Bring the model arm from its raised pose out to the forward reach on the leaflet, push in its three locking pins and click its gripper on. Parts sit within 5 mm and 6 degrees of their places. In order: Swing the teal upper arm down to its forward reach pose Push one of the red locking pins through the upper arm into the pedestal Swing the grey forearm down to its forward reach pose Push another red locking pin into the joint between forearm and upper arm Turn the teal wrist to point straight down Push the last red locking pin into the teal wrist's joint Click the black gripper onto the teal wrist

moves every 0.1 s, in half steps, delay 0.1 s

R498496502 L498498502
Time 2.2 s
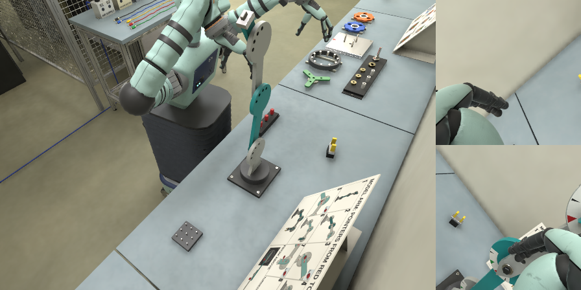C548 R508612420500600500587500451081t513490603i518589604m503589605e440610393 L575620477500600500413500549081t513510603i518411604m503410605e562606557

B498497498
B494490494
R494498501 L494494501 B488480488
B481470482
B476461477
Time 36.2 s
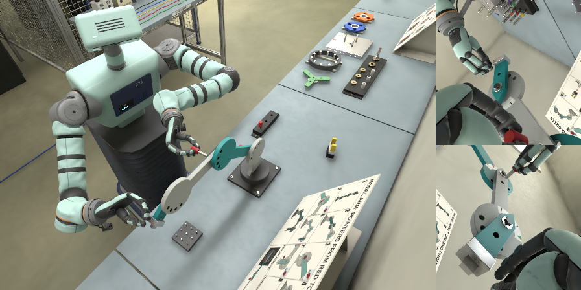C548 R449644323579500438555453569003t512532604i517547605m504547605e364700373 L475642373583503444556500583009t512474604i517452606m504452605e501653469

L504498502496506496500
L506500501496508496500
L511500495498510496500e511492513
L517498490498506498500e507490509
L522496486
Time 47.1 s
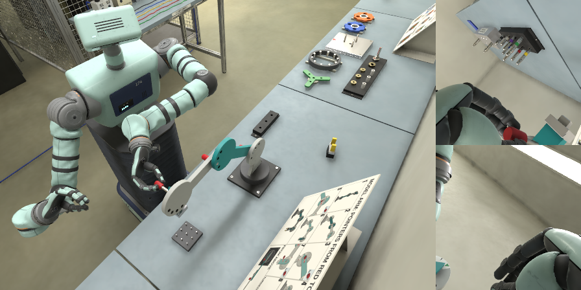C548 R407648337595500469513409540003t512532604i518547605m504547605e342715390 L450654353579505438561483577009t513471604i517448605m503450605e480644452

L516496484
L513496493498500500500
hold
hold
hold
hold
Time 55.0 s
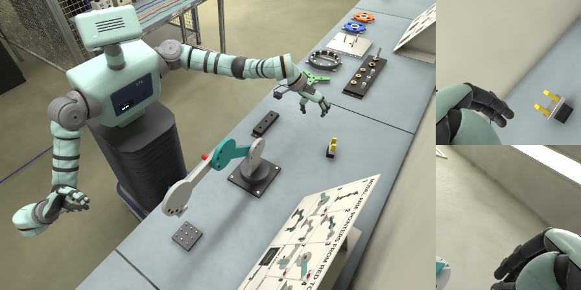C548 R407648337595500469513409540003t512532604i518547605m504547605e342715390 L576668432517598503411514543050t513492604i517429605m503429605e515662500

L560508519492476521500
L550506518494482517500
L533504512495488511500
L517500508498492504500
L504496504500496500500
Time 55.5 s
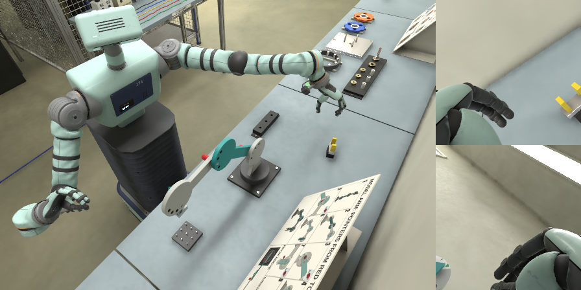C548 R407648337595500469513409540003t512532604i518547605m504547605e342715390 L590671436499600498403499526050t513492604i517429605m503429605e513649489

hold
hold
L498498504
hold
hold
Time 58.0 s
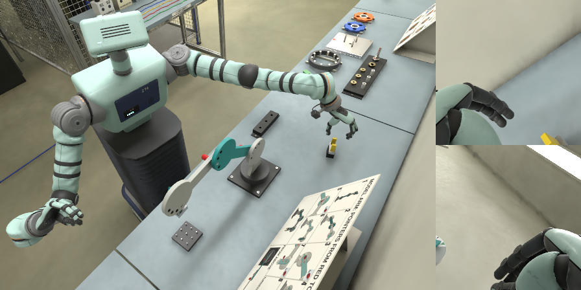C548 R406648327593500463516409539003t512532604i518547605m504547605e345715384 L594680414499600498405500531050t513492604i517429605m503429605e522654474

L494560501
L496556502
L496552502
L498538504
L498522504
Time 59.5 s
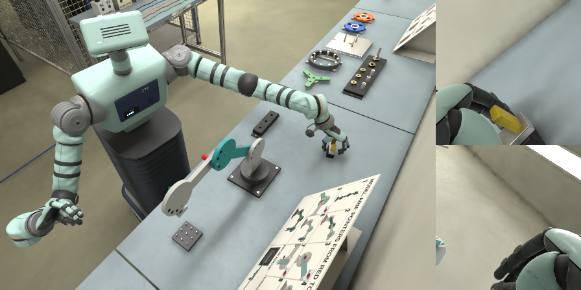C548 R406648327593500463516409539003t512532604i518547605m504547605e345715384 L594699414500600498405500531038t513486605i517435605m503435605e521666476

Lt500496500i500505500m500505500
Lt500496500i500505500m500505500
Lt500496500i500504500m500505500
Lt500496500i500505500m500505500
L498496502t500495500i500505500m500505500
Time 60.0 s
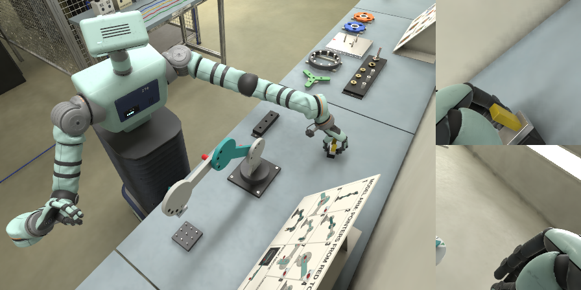C548 R406648327593500463516409539003t512532604i518547605m504547605e345715384 L594699414500600498405500531025t513480605i517442605m503443605e521666476

L498488502t499500500i500505500m500501500
L496478504t500495499i500502499m500501499
L496468504t501488497i500505498m500503498
L498464504t502482495i500508497m500505498
L498466504
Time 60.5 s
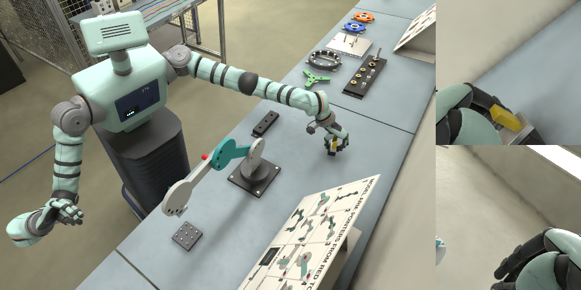C548 R407648327593500463516409539003t512532604i518547605m504547605e345715384 L594694414500600498405501531022t513479605i518445605m503444605e522665476

L498474504t501483495i500510497m500506498
hold
hold
hold
L496496504
R500496504t500497500i500502500m500503500
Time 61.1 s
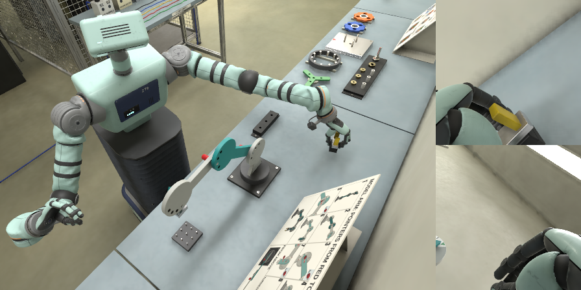C548 R406648327593500463516409539003t512532604i518547605m504547605e345715384 L594690414500600498405500531021t513478604i518445605m503444605e522662475

R503498508502498500500t500491500i500508500m500509500 L493490505496498502500
R509502513504498500500t500486500i500513500m500513500 L485484508494498503500
R510502515504498500500t500483500i500517500m500516500 L470482515485496506500
R512502517504498500500t500482500i500518500m500518500 L457482521477492509500
R519506524508496501500t500485500i500515500m500515500 L449484527472488513500e509542563
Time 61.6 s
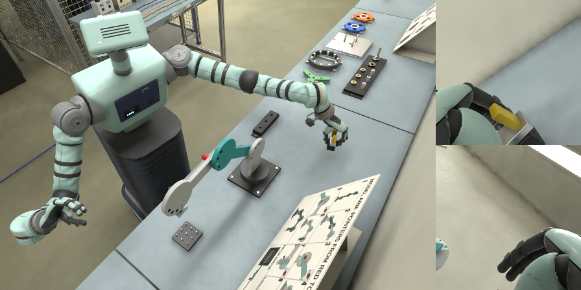C548 R408649329593502464516408537028t512519605i518560606m504560605e345716385 L590688415498600492404500529021t513478604i518445605m503444605e523666481

R527510533512494499500m500509500 L443488528470488515500e507540565
R530510536512494499500 L437490527468490517500
R530512536512494501500 L435492525468490517500
R530512536512494501500 L431492521468490515500
R532512538512492499500 L428492516468490515500
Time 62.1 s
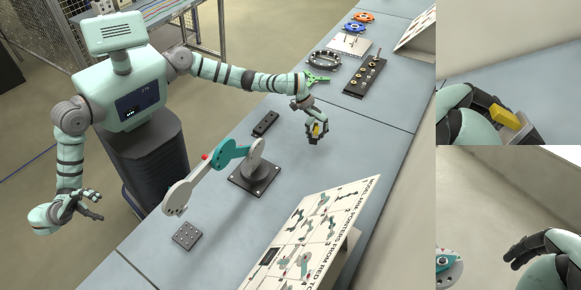C548 R416652338595505469515405528057t512505605i518574606m503574605e345719390 L574685420489592463402496519021t513478604i518445605m503444605e524678500

R532514538514492500500 L426494514468490515500
R534512538514494502500e510512519 L422496511468490515500
R534512538512494501500e512512517 L419496505466490512500
R532512536512494499500 L415494501467492510500
R532512536514496500500 L410496496467492510500
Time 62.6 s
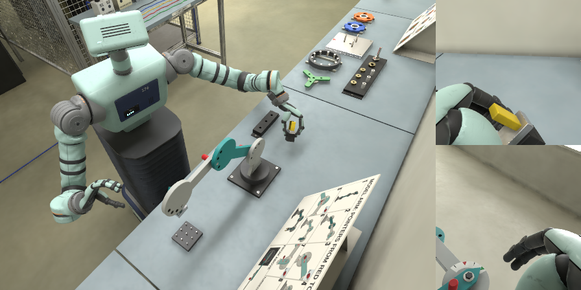C548 R426657348597509476514402517057t512504605i518574606m503574605e347722396 L554683423485575435401490511021t513478604i518445605m503444605e519690513

R532512538514496500500 L407496490467494510500e459560504
R534512536512494499500 L403494483467496510500
R534512536512496499500 L400494477467496508500
R534514536512496499500 L401494471469496509500t502484495m501507498
R534512536512496499500 L403492465471498507500
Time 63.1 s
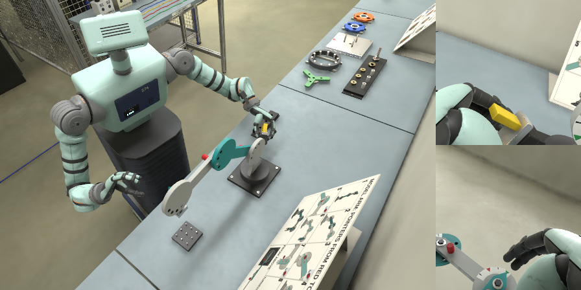C548 R436661358597511481512401504057t512504605i518574606m503574605e348725401 L528682418484550415402485509021t513478604i518445605m503444605e508706514

R534510536512496499500 L404490457471500505500
R534510536512496499500 L407488451473502503500
R534510534512496499500 L411486448477504504500e454530443
R535508532510498499500 L416484442479506504500e462518443
R533506526508498499500 L422482439482508502500e464512440
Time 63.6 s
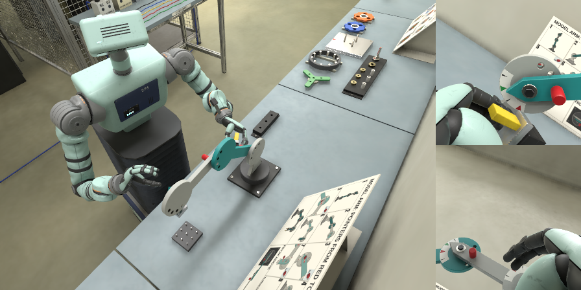C548 R446665368598512486511401493057t512504605i518574606m503574605e353727406 L502679405483526405402483513021t513478604i518445605m504444605e493718500

R530504517506498499500 L425480435484510500500e469504438
R531506513506498501500 L429478430488510501500e477494437
R531504511504498500500e522500500 L435474428488512501500e483486436
R521500508e509498489 L441474429490512499500e487482436
R516500502e506498487 L447476432492512499500e491478439
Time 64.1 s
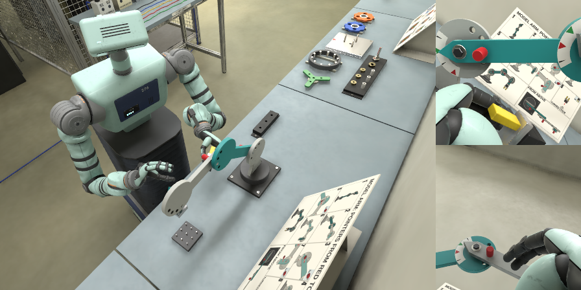C548 R456667373599512488511402486057t512504605i518574606m503574605e361729409 L480673384473511404404485525021t513478604i518445605m504444605e484717478

R522500498e513496487 L462480447494510499500e495478455
R532500500500500500500e523496489 L477486467e499484474
R540502498e532496487 L491492487498502500500e502492486
R545502497e534496486 L498494500500502500500
R541502496e532494487
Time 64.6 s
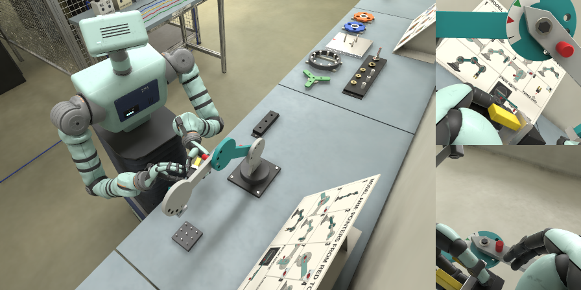C548 R465669372599512488511402486057t512504605i518574606m503574605e368728406 L472669373468508406406487531021t513478604i518445605m504444605e483714471

R534500498e525494489
R520500502e515496492 L500498502
R504498502
Lt503484496i499511497
hold
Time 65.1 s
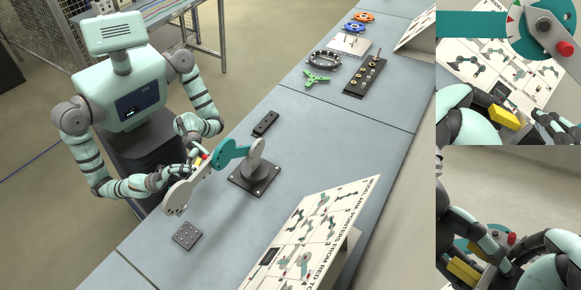C548 R471669371599512488511402486057t512504605i518574606m503574605e371727405 L472669373467508406406486531021t513478604i518445605m504444605e483714471

hold
hold
hold
R498496500
hold
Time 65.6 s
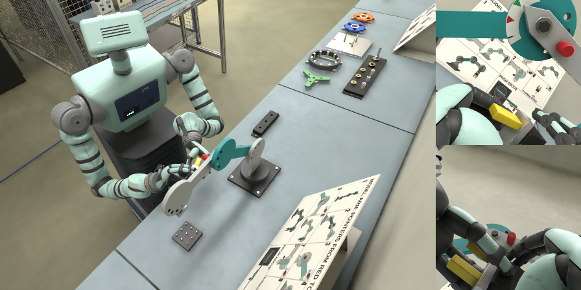C548 R471669371598512488511402486057t512504605i518574606m503574605e371727405 L472669373468508406406486531021t515478604i518445605m504445605e483714471

hold
Lt500483495
hold
R500494504500500502500t501505500i500496500m500495500
R499494506501498508500
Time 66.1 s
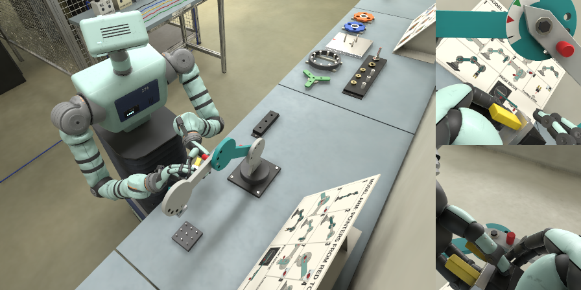C548 R471669370598513488511402486057t512504605i518574606m503574605e371727404 L472669373468508406406486531021t514478604i518445605m504445605e483714471

R498494504501498510500i500496500m500495500
Rt500504500i500496500m500495500
Rt500504500i500495500m500495500
Rt500504500m500495500
Rt500504500i500495500m500495500
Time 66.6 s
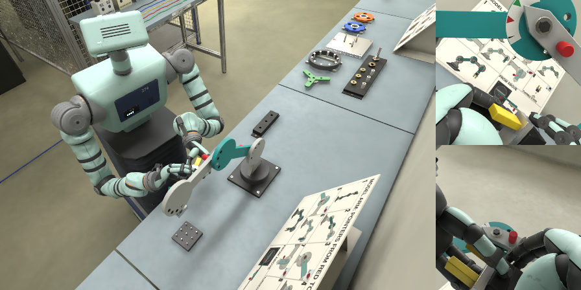C548 R470669371598517489516402486043t513511605i518567606m504566605e373728407 L472669373468508406406486531021t514478604i518445605m504445605e483714471

Rt500504500i500495500m500495500
Rt500504500i500494500m500495500
Rt500504500i500494500m500500499
Rt500501500i500499500m500501500
Rt500507499i500495499m500497499
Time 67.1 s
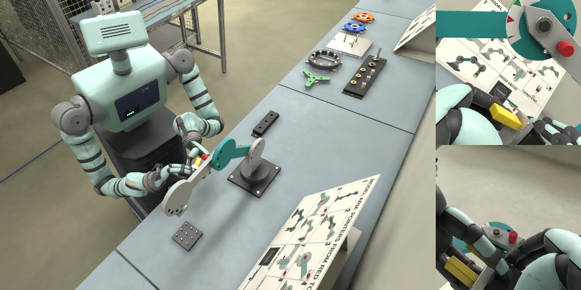C548 R470669371598517489516402486034t513515605i518561606m504562605e373728407 L472669373468508406406486531021t514478604i518445605m504445605e483714471

Rt501515497i499490498m500493499
Rt501521495i499486496m500491498
hold
Rt501521495i500485496m500491498 Lt500492498i500505499m500503499
Lt501500500i500501500m500501500
Lt500501500i500499500m500499500
Rt502521494 Lt500501500i500498500m500498500
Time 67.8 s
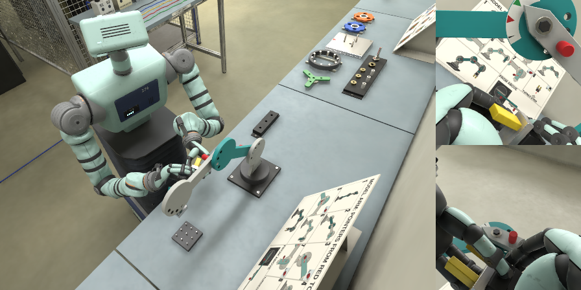C548 R470669371598517489516402486031t513517605i518560605m503560606e373728407 L472669373468508406406486531022t514479605i518444605m503445605e483714471

Lt500501500i500498500m500497500
Lt500502500i500497500m500497500
Lt500508500i500492500m500491500
Lt500511500i500488500m500487500
hold
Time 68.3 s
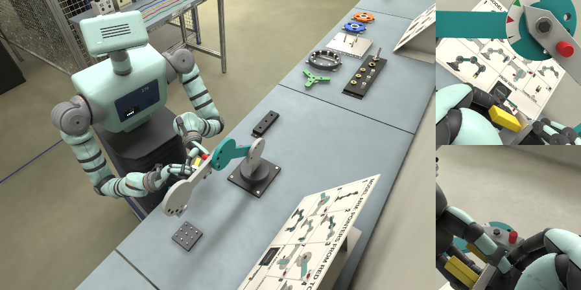C548 R470669371598517489516402486031t513517604i518560605m503560606e373728407 L472669373468508406406486531031t513483605i518440606m503440606e483714471

Lt499505500i500494500
hold
hold
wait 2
L501496506
L504496517
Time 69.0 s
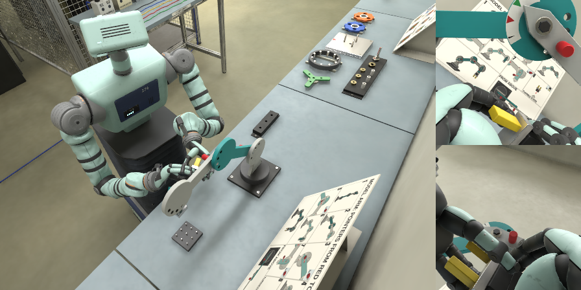C548 R470669371598517489516402486031t513517604i518560605m503560606e373728407 L472669373468508406406486531050t513492605i518430606m503429606e483714471

L508494533
L517492550
R500496502498500502500 L522482553500502504500e521506532
R498496500496500504500 L528470541499506508500e530494521
R496498496489500505500 L529456531499508510500e530484503
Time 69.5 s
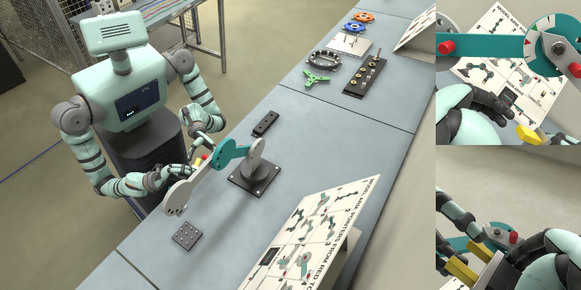C548 R470669371598518489517402487031t513517604i518560605m503560606e373727406 L477666384466507406407484532050t513492605i518430606m503429606e485716477

R495500489481502508500 L523440527499508510500e526476485
R492502485473502511500 L512438536500502504500e518478480
R490502485470502513500 L498448556499496494500
R490500485468502513500 L492466555499494490500
R492500485468502515500 L495482530
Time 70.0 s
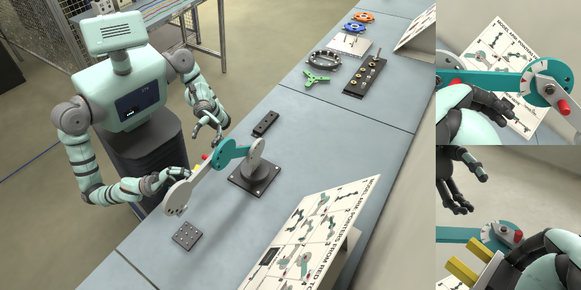C548 R469671367595524483526404508031t513517604i518560605m503560606e366724395 L481653395464506407408483535050t513492605i518430606m503429606e491712475

R492502483468504515500
R492502483468504513500e468466448
R492502485468502515500e467462450
R492502485468502515500e473462457
R491500487470502513500
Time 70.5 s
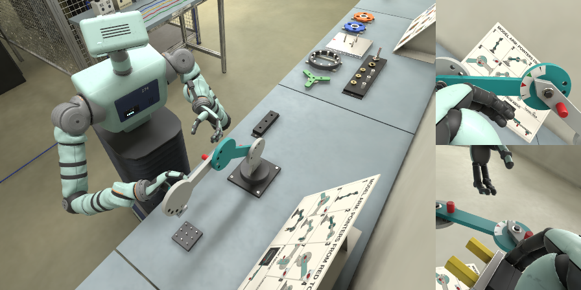C548 R466672361591530470540417538031t513517604i518560605m503560606e356713379 L480652396465506407407484534050t513492605i518430606m503429606e491711475

R492500485470502515500
R492502485468502515500
R492504485468502515500
R492502485468502515500
R492500485468502513500
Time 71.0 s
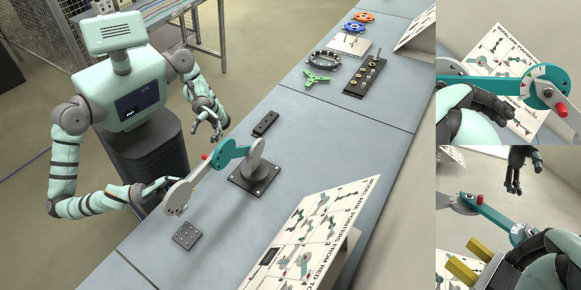C548 R464674355586531459551438560031t513517604i518560605m503560606e350703370 L480652396465506407407484534050t513492605i518430606m503429606e491712475

R492502485468502513500
R492504485468502515500
R494502485468504515500
R494502485470504515500e488462479
R492504485470502515500
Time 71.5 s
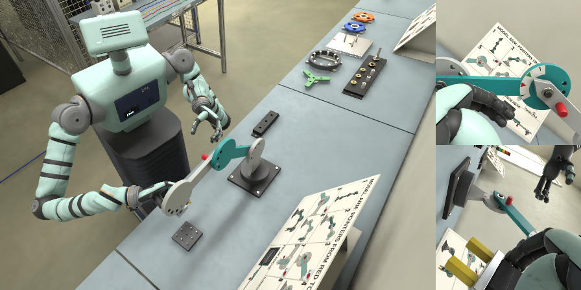C548 R462675350581528449559463572031t513517604i518560605m503560606e346696366 L480652396465506407407484534050t513492605i518430606m503429606e491712475

R492502485468502515500
R494502485470502513500
R498498484473502511500
R506492483479502510500
R516484482489502507500
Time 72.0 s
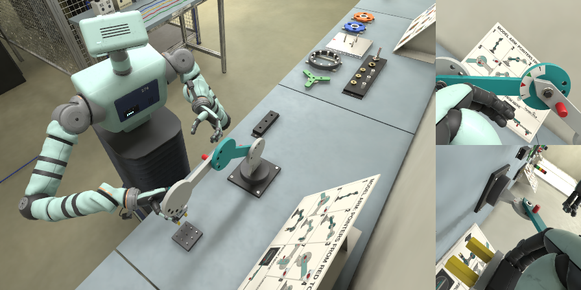C548 R461676345577522440563491577031t513517604i518560605m503560606e343687362 L480652396465506407407484534050t513492605i518430606m503429606e491712475

R518482484496500504500t502521495m501491497
R515484490
R508488497
hold
R500494502
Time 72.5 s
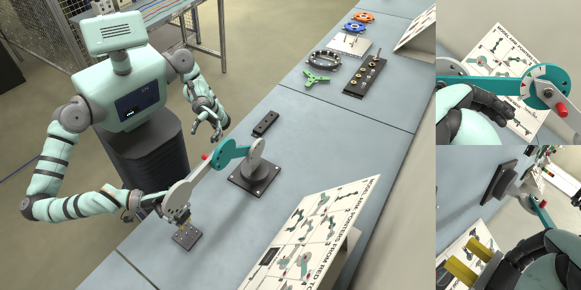C548 R464674341576522439563495577031t513516605i518559605m504560605e348683359 L480652396465506407407484534050t513492605i518430606m503429606e491712475

hold
hold
R502494504498502500500
R502492504
R502488502498502500500
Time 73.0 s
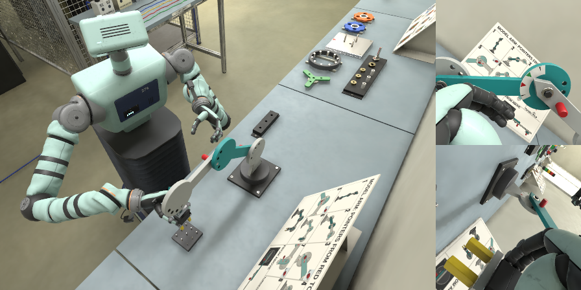C548 R464673341576522438564496577031t513516605i518559605m504560605e348683359 L480652396465506407407484534050t513492605i518430606m503429606e491712475

R502484502
R502482504498500500500
R500482504
R498482502
R498484500498500500500
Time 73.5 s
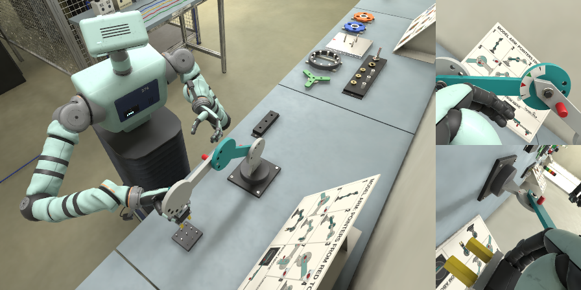C548 R465670341575521438564497577031t514516605i518559605m504560605e349682358 L480652396465506407407484534050t513492605i518430606m503429606e491712475

R496484500496500502500
R496484498494500503500
R496484498
R496486500496500502500
hold
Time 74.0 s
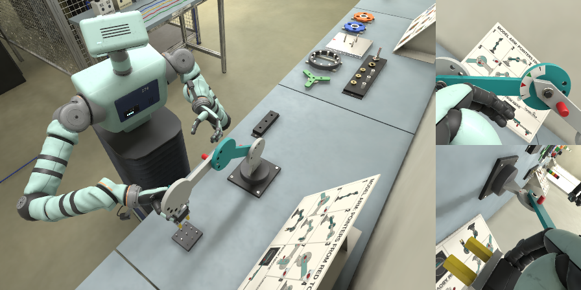C548 R464667340575520437564501577031t515516605i519559605m504560605e349679357 L480652396465506407407484534050t513492605i518430606m503429606e491711475

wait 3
R500496502
R500498502
hold
hold
R500500502
hold
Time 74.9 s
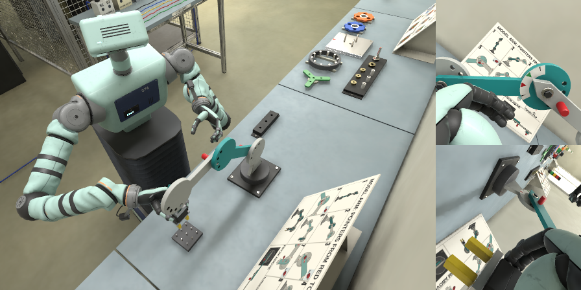C548 R464667340575520437564502577031t514516605i518559605m504560605e348679357 L480652396465506407407484534050t513492605i518430606m503429606e491711475

R500500502
R500502502
hold
hold
hold
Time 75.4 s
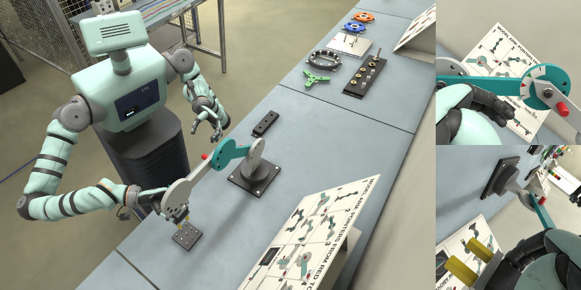C548 R464668340575520437564501577031t514516605i518559605m504560605e348679357 L480652396465506407407484534050t513492605i518430606m503429606e491712475

Rt500511498i499493499m500496499
Rt500501500i500499500m500499500
Rt500499500i500501500m500501500
Rt500499500i500501500m500502500
Rt500498500i500502500m500502500
Rt500498500i500503500m500503500
Rt500492500i500509500m500508500
Rt500489500i500513500m500513500
Rt500490500i500512500m500512500
hold
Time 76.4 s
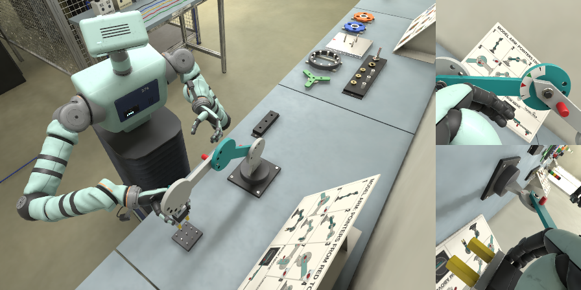C548 R464668339575520437564501577054t513506605i518572606m504572606e348680357 L480652396465506407407484534050t513492605i518430606m503429606e491712475

hold
hold
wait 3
R498496504
R493494509
R484492516
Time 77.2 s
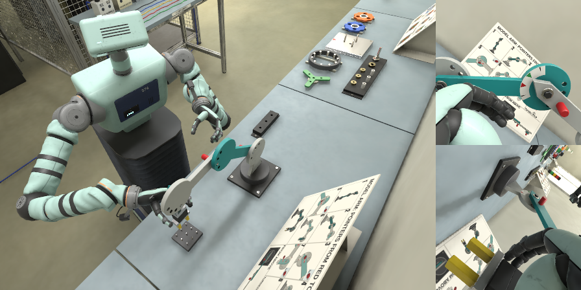C548 R463668340575520437564501577063t513502605i518577606m504577606e348679357 L480652396465506407407484534050t513492605i518430606m503429606e491712475

R473490525e475492503
R462486536e463488506
R453482545
R444476550
R440472554
